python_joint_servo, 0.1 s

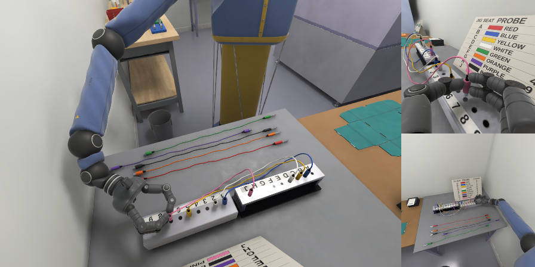R joints 62 38 -78 57 -30 49 130, 1003 -191 110, 24 93 -28, 97 -24 4, 6, tips 0 -18 159, 15 9 160, -15 12 161. Torso joints 794. Base. Camera 1154 -40 652, -66 -17 -73, -19 98 -5
arm.servo_j([1.079, 0.671, -1.355, 0.987, -0.524, 0.848, 2.273])
arm.gripper.move(0.006)
arm.move_thumb(0.000, -0.018, 0.159)
arm.move_index(0.015, 0.009, 0.160)
arm.move_middle(-0.015, 0.012, 0.161)
torso.move(0.794)
base.move(0.000, 0.000, 0.000)

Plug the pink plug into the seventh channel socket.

arm.servo_j([1.076, 0.660, -1.361, 0.965, -0.526, 0.859, 2.268])
arm.gripper.move(0.000)
arm.move_thumb(0.000, -0.011, 0.155)
arm.move_index(0.015, 0.008, 0.160)
arm.move_middle(-0.015, 0.004, 0.157)
